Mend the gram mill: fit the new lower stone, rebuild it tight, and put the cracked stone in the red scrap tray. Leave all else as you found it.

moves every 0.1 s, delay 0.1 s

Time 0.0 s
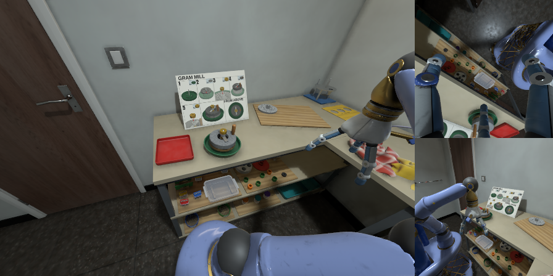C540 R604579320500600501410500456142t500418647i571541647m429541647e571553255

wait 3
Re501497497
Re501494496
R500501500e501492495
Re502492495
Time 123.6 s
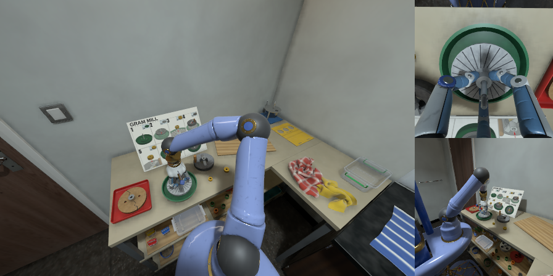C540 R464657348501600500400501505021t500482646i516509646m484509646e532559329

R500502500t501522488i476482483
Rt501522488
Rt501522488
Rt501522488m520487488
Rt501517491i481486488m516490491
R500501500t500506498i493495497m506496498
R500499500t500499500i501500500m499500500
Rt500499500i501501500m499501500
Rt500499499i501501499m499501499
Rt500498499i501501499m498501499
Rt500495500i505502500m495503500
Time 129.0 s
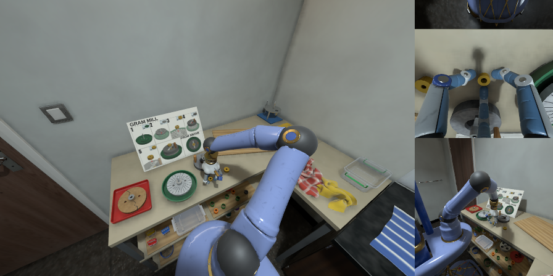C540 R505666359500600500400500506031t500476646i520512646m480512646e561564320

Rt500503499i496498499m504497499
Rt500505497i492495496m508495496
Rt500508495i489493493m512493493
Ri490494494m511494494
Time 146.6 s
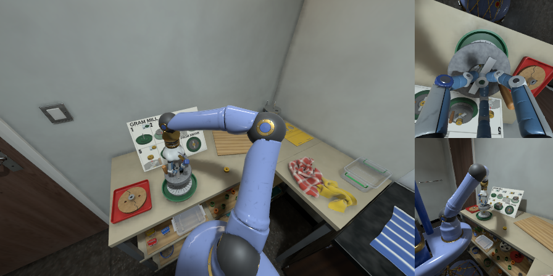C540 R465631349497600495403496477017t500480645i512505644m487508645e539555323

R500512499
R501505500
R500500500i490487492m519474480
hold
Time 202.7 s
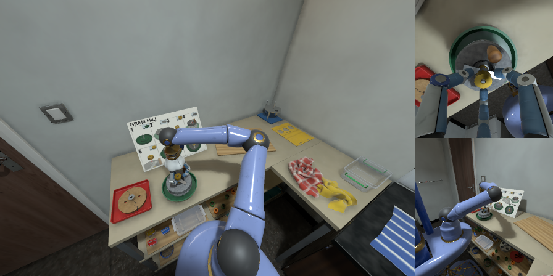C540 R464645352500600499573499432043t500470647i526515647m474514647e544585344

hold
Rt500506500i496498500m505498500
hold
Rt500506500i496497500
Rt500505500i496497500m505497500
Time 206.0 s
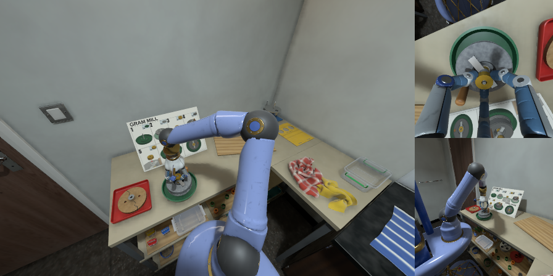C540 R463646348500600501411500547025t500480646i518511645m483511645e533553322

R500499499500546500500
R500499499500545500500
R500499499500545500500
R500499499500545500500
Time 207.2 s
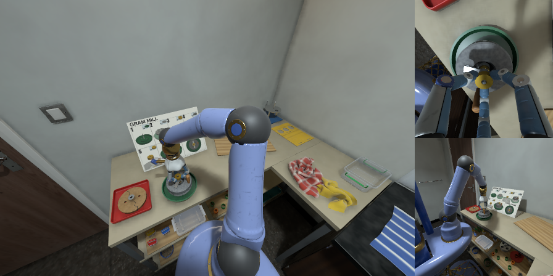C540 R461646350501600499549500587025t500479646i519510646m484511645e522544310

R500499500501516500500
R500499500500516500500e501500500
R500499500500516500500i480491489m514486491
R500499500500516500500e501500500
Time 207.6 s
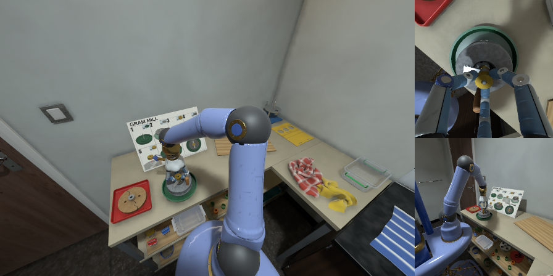C540 R461646351501600499569500573025t500479646i520507645m485512645e522544310

R500499499500516500500i479493490m512483491e503501501
R500498499500515500500
R500498499500509500500i478495490m511481490
hold
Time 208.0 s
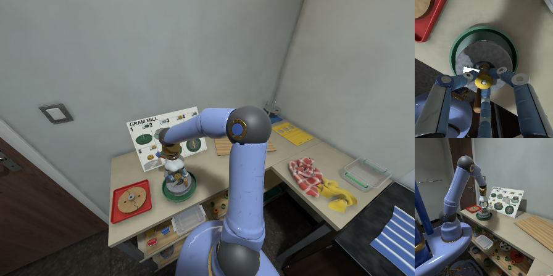C540 R461645351501600499583500556025t500479646i520506645m485513645e522544310

Ri478497490m511479490
hold
Rt500520490i473495486m515476486
Rt501530482i463488474m526470474
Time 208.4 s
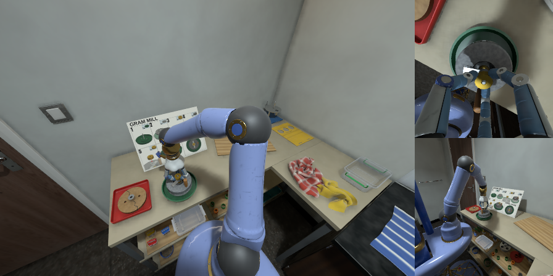C540 R461645351501600499583500556025t500479646i520506645m485513645e522544310

R501499499500501500500t501533479i460487469m529469469
R501499499500503500500
R501498499501506500500t501532479m529468469
R501498499501508500500t501532479i460488470
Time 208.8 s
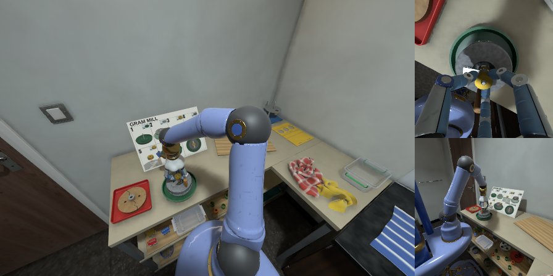C540 R461645351501600499585500553024t500480646i519506645m485513645e522544310

R500498499500509500500t501532479
R501498499500509500500
R501498499500509500500t501532479i460489470m529467468e502499500
R501498499500510500500
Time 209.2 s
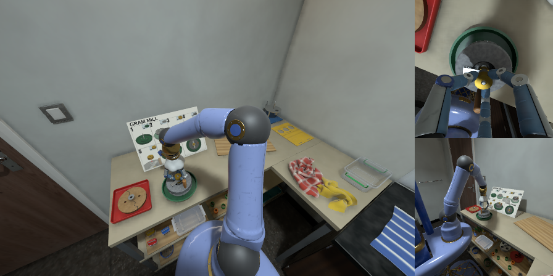C540 R461645352500600499590500543024t500480646i518506645m485513645e521544309

R501498499500510500500e502500501
R501498499500509500500t501533479i460490471m528466468
R501498499500507500500
R501498499501505500500
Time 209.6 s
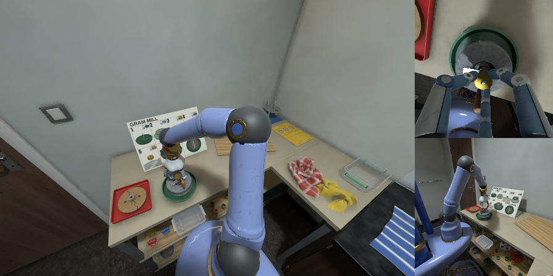C540 R462646352500600499595500531023t500480646i518506645m485513645e522544310

Rt501533479i460492471m527464468
Rt501532479
hold
Rt501532479i460493471m527463467
R501498499500504500500
R500498499500507500500
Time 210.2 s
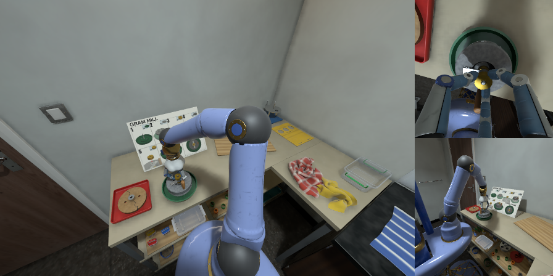C540 R462646352500600499596500529023t500480646i518506645m485513645e522544310

R500498499500509500500t501532479i460494472m526462467
R501498498500509500500t501532479i460495472
R501498498500510500500t501532479m525460467
R501498499500510500500t501532479i459496472
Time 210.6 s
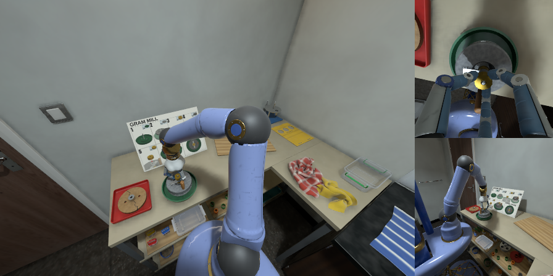C540 R462646352500600499598500520024t500480646i518506645m486514645e522544309

R501498499500509500500t501532479
R501498498500509499500t502532479i459497472m524459466
Rt502532479
Rt502532479i458498472
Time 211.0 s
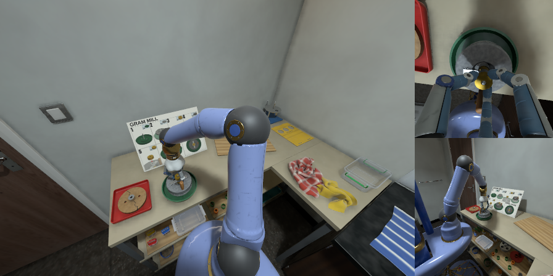C540 R462646352500600499600500509024t500480645i518506645m487516645e521544309

Rt502532480
Rt502532479
Rt502532479i457499471
R502498498500502500500t502532479
R502497498t502532479
R502496498500501500500t502532480i456500471
Rt502532479
R501496498t502532479i456500470
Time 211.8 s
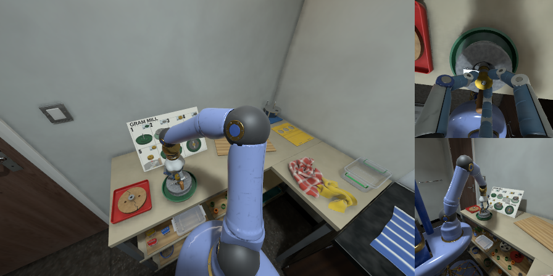C540 R462646352500600499600500509024t500481645i518506645m487517645e521543309

Rt502532479
Rt502532479
Rt502532479
Rt502525486i463498477m526465471
Rt501509496i487497495m510489494
Rt500499500i500500501m500501500
R501496499t500499500i500501500m499500500
Rt500499499i500502499m497500500
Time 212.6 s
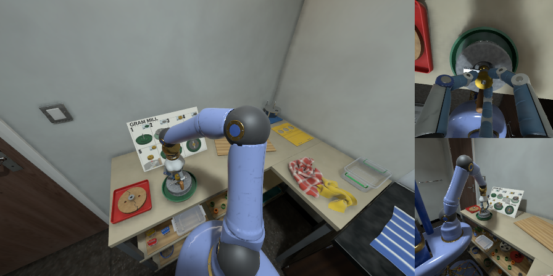C540 R462645352500600499600500509027t500479646i521505646m488518645e521543309

Rt500499499i500502499m497500500
Rt500495499i503505499m493501500
Rt500493500i504507500m490501501
Rt500494501i504507501m488501502
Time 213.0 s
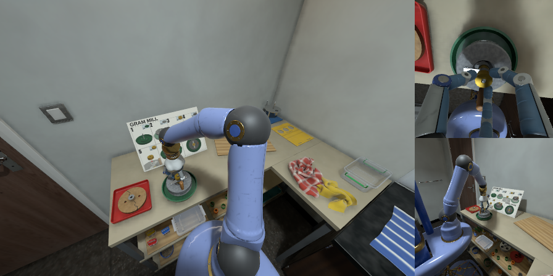C540 R462645352500600499600500508032t500476645i522508645m485518645e521543308

Rm488500502
Rm489498502
Rm491496501
Rm493495500
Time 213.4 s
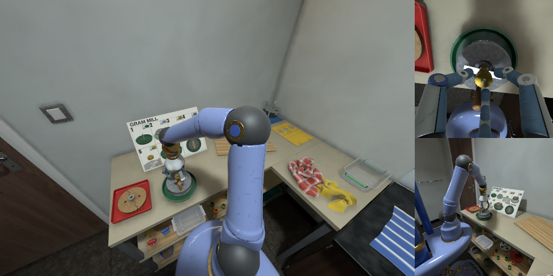C540 R462645352500600499600500508046t500470646i526515646m473518647e521543308

Rm496496500
Rm499497500
Rm501498500
R500500500500499500500m502498500
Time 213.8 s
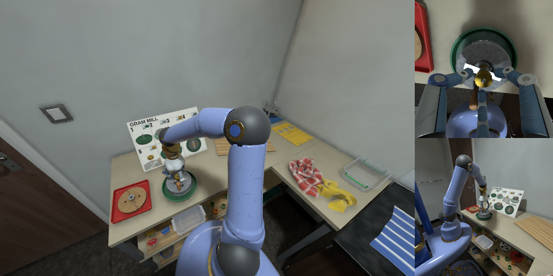C540 R462645352500600499600500508048t500470646i526515646m468514647e521543308

R500500500500494500500m503499500
R500499500500488500500m503499500
R500499500500482500500m504501500
R500500500500477500500m503502500
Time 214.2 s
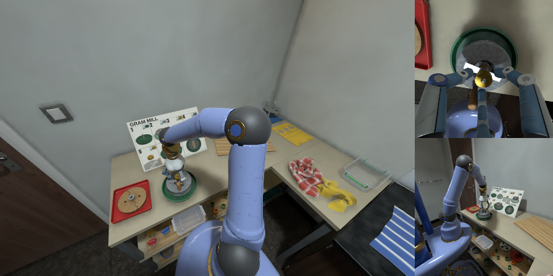C540 R462645352500600499598500517046t500470646i526515646m471513647e522543309

R500500500500473500500
R500500500500471500500
R500500500500470500500
R501500500500469500500e506504506
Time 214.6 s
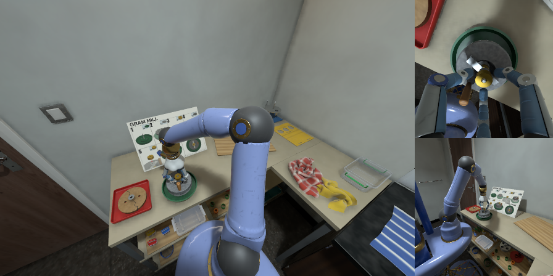C540 R461645351500600499584500554045t500470646i526515646m473515647e525545312

R501500500500469500500
R500500500500470500500
R500500500500469500500
R500500500500469500500
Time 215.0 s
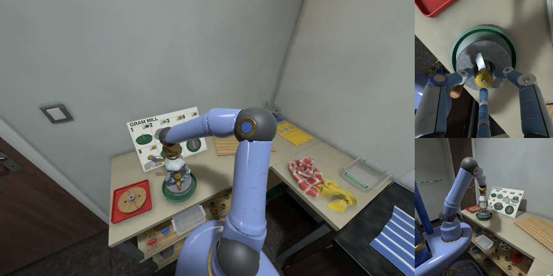C540 R461645350501600500556500583045t500470646i526515646m473515647e528547315

R500500500500470500500
R500500500500470500500
R500499500500470500500
R500500500500470500500
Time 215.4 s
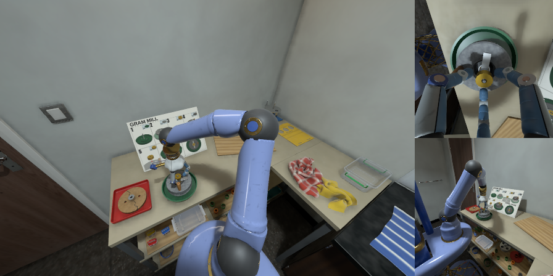C540 R461645349501600500506500600045t500470646i526515646m473515647e532551320

R500500500500469500500
R500500500500469500500
R500500500500469500500
R500500500500469500500t500500501
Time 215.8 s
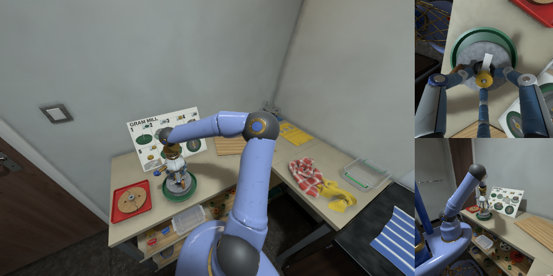C540 R462644348500600501461500592044t500470646i526515646m473515647e536555324

R500500500500470500500
R500500500500470500500
R501500500500470500500e507514512
R500500500500469500500t500499500
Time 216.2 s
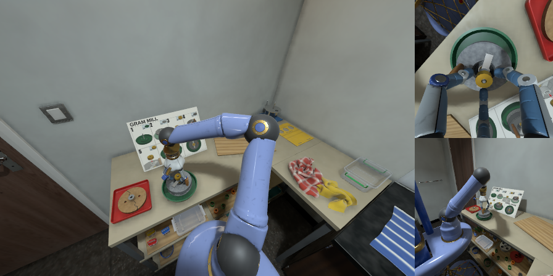C540 R463644348500600501423500564044t500470647i526515646m473515647e539560329

R500501500500470500500
R500500500500470500500
R501500500500472500500
R501500500500475500500e504513508
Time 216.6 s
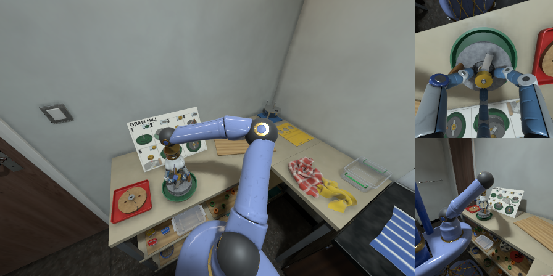C540 R464645348500600501403500523045t500470647i526515646m473515647e541566333

R500500500500480500500t500499500
R500500500500486500500
R500500500500492500500
hold
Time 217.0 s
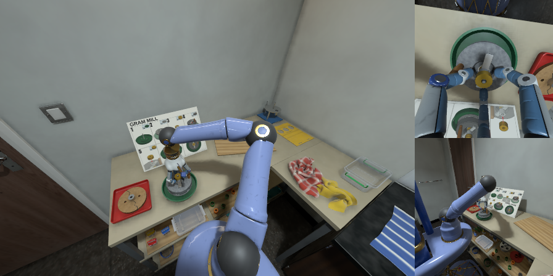C540 R465644348500600501400500492045t500470647i526515646m473515647e543570336

hold
Rt500499500
Rt500499499
R500501500
hold
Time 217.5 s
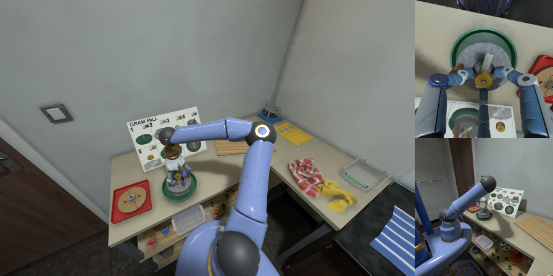C540 R465644348500600501401500490045t500470646i526515646m473515647e543570336

hold
R501500501
Rt500499501
hold
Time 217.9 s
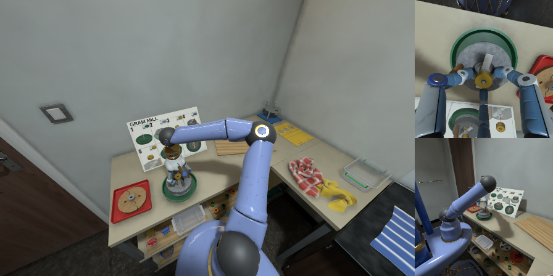C540 R465645348500600501401500490045t500470646i526515646m473515647e543570336

R500500500t500499501
R500494500500502500500
R500483500500506500500
R500474500500508500500
R500471500500509500500t500501500
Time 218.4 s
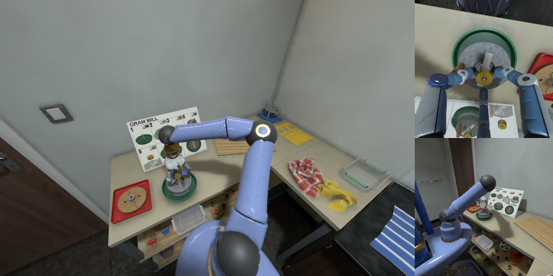C540 R465641348500600501400500494045t500469647i526515646m473515647e543568334

R500477500500507500500e500493494
R500489500e500498499
hold
hold
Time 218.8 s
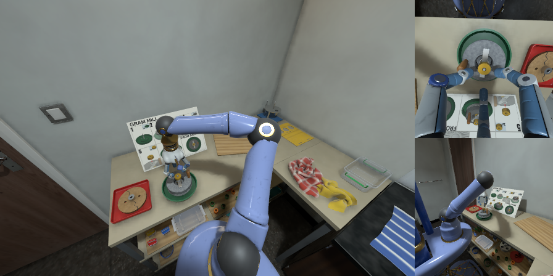C540 R465632348500600501400500504044t500470647i526515646m473515647e543565332

hold
R502496501t500494500i505503501m496503500
R504492502t500488500i510506501m491506500
R506488502t500484500i514508500m487508500
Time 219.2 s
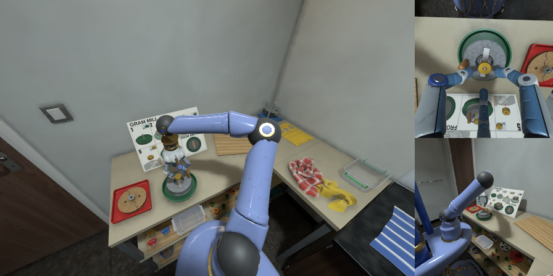C540 R465632348500600501400500504046t500469647i527515646m473515647e543565331

R508485502t500483500i515509500m485509500
R510482504t500483500i516509500m484509500
R512480506t500483500i516509500m483510500
R514482506t500482500i516509500m483510500
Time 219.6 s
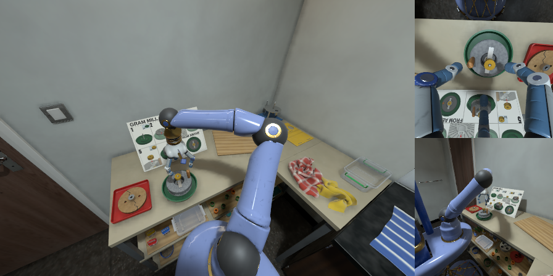C540 R469624350500600501400500504092t500445647i546527647m454527647e545563329

R517485507t500482500i516509499m484509499
R518489508t500484500i516509499m484509499e512503496
R520491508t500488499i512507499m488507499
R521493509t500493500
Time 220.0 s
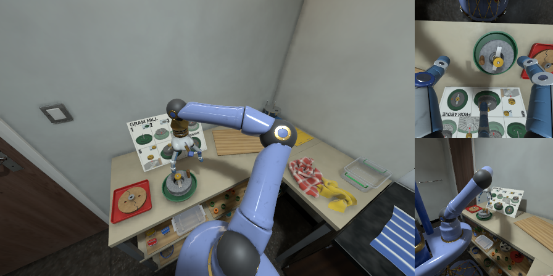C540 R476618353499600501400499503138t500423647i567538647m433539647e550562326

R521495509
R521497509t500499500
R522498509
R522499508e514506497
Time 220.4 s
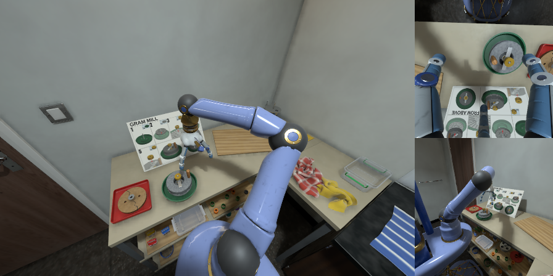C540 R485616357500600501400499503142t500418647i571541646m429541646e556563323

R522499508
R522498509
R522498509
R521498509
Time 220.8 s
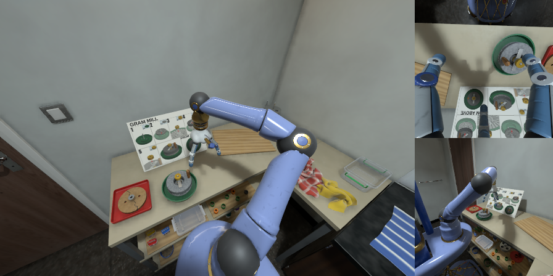C540 R495616361500600501400500504142t500418647i571541646m429541646e563566321

R521498509
R520499508e509506497
R518499507
R514499506
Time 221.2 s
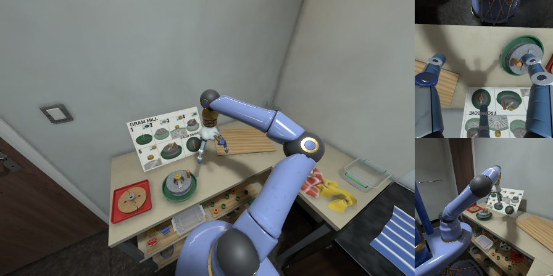C540 R504615365499600501400499503142t500418647i571541646m429541646e567568319

R510499504
R505500502
hold
R500500500
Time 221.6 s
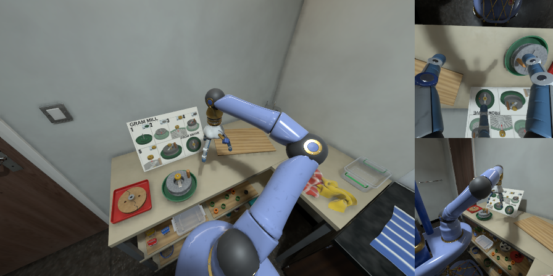C540 R508615366500600501400500504142t500418647i571541646m429541646e569569318

hold
hold
hold
hold
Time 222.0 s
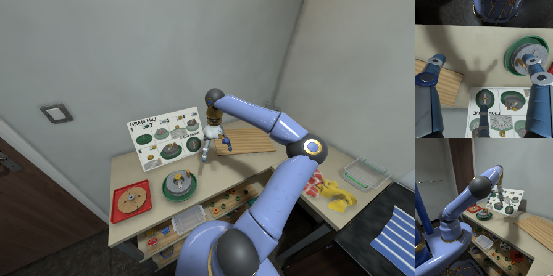C540 R508615366500600501400500504142t500418647i571541646m429541646e569569318

hold
hold
hold
hold
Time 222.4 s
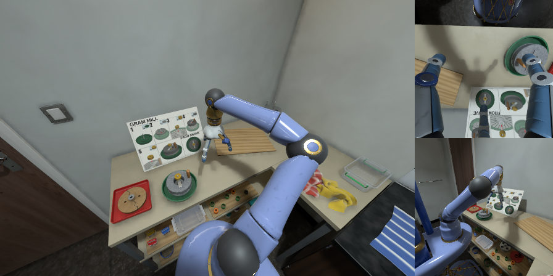C540 R508615366500600501400500504142t500418647i571541646m429541646e569569318

done
